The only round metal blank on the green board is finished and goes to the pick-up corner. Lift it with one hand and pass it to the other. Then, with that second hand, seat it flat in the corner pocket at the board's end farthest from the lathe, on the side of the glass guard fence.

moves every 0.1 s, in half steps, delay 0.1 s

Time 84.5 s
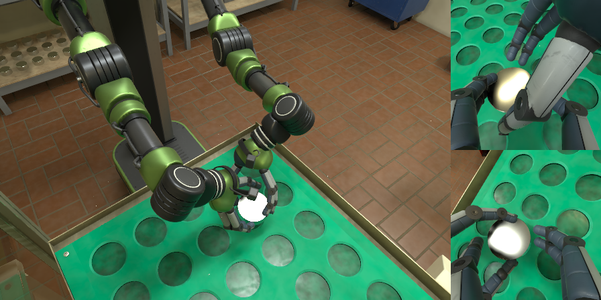C551 R519658331552585494468512406085t500420643i512522647m488522647e437605391 L517661340485574434405509531062t500521644i512446648m488436647e509627452

Rt500498499i500513500m500514500
Rt500500501i500509500m500510501
Rt500501501
hold
Rt500501500
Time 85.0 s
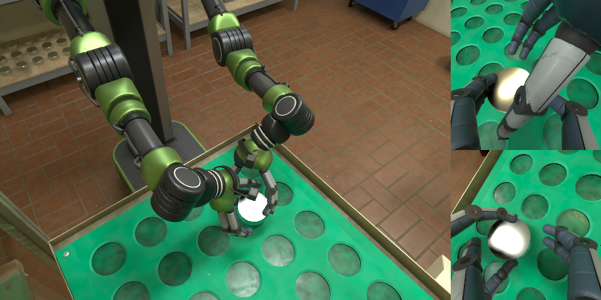C551 R519658331552585494468512406100t500418643i512536647m488536647e437605391 L517661340485574434405509531062t500521644i512446647m488436647e509627452

hold
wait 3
R496500511498502499500 L494492506497502498500
R495502518 L491488508492504498500
R494506522499504497500 L489486512490506497500
R495504520 L490488510490504497500
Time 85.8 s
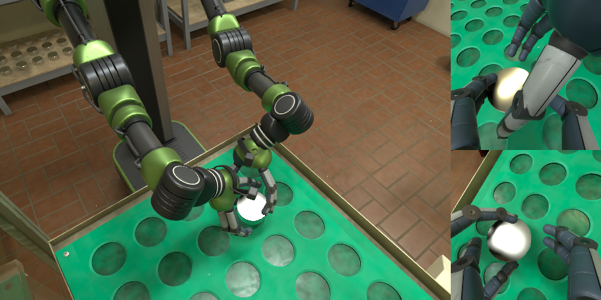C551 R519659332552585493467512406100t500418643i512536647m488536647e436612392 L517660341485572432406510532062t500521644i512446647m488436647e509628453

R496500516 L492490509t500477491
hold
R498498508500502500500
L500496504
hold
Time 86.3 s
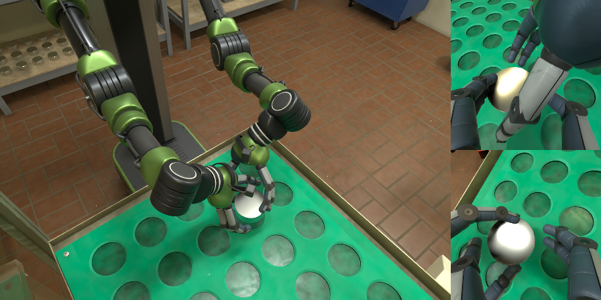C551 R518660334552585492466512407100t500418643i512536647m488536647e435621394 L515659341485570430406512533062t500521644i512446647m488437647e508633454

hold
R497496505
hold
R495496504 L500494504
hold
R497496505
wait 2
R496496507t500511503i500495500m500495500
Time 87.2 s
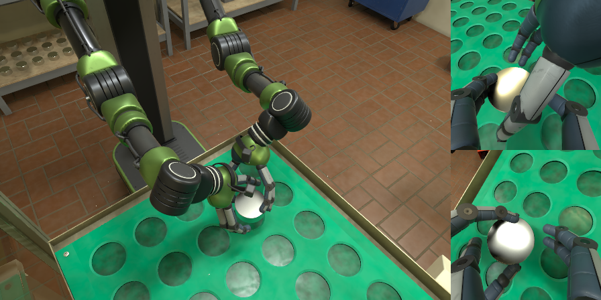C551 R518659333552585492466512407100t500418643i512536647m488536647e435622395 L516659341485570430406512533062t500521645i512446647m488437647e508632454

hold
Rt500509502i500495500m500495500
Rt500506501i500495500m500494500
Rt500505500i500495500m500494500
Rt500499500i500494500m500494500
